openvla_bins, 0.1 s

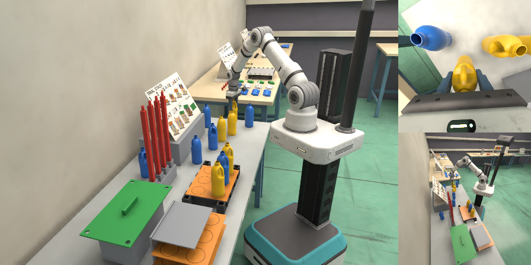R 228 -168 1983, 4 90 44, -61 37 -70, 54. Base. Camera 868, -5 -90 -43

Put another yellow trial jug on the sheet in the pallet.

127 115 122 128 117 123 116 128 128 128
